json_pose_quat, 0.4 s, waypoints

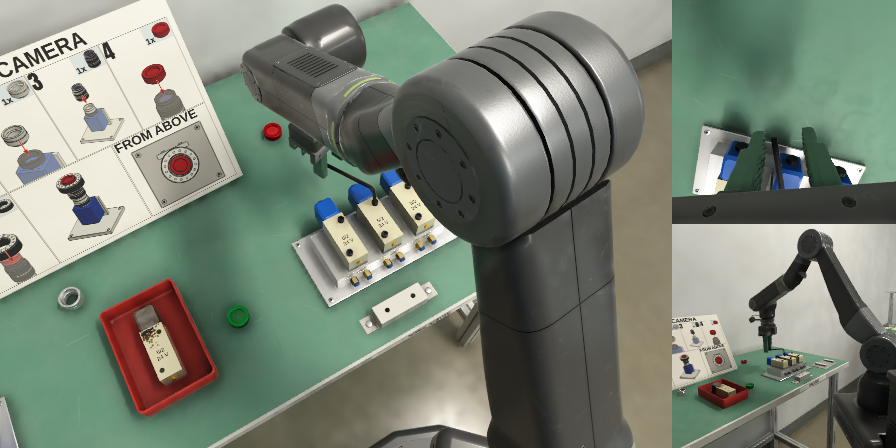R 478 365 918, 0 0 -100, 91 -41 0, 31. Base. Camera 25 233 1594, 46 12 -88, 25 -97 -1
{"arm": {"position": [0.478, 0.365, 0.918], "rotation": [0.000, -0.841, -0.541, 0.000], "gripper": 0.031}, "base": [0.000, 0.000, 0.000]}

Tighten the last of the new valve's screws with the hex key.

{"arm": {"position": [0.517, 0.334, 0.917], "rotation": [0.001, -0.924, -0.382, -0.001]}}
